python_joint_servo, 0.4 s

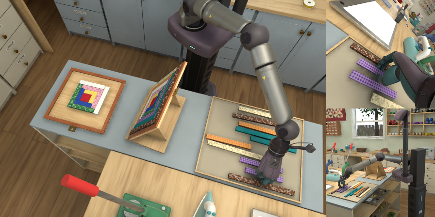R joints -77 75 -21 38 -10 42 55, 380 688 912, 0 0 -100, 89 45 0, 17, tips 15 31 124, 23 62 125, 6 63 125, -10 40 61, -21 39 55. Torso joints 746. Base. Camera 819 525 1894, -33 -31 -89, -70 72 1
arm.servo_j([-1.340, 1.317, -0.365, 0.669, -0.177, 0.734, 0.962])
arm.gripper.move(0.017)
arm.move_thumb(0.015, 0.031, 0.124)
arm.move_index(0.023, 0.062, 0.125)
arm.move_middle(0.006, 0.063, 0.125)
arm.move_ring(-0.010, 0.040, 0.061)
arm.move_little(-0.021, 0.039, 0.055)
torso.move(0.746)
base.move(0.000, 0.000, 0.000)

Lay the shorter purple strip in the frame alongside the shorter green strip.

arm.servo_j([-1.339, 1.246, -0.355, 0.680, -0.175, 0.785, 0.927])
arm.gripper.move(0.002)
arm.move_thumb(0.016, 0.041, 0.121)
arm.move_index(0.023, 0.056, 0.123)
arm.move_middle(0.006, 0.058, 0.123)
arm.move_ring(-0.010, 0.041, 0.058)
arm.move_little(-0.021, 0.040, 0.053)
